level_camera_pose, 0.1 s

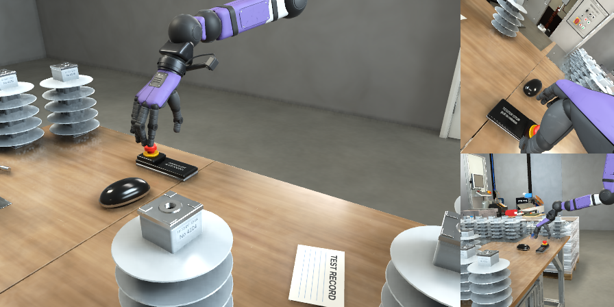R -152 337 825, 0 100 1, -54 1 -84, 78, tips 15 1 122, 21 94 122, 4 94 123, -13 94 120, -27 94 102. Base. Camera 428, 0 42 91, 100 1 0
R462584456500600501446501416078t500500500i500500500m500500500r500500500l500500500 B500500500

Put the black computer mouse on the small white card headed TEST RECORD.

B523500500
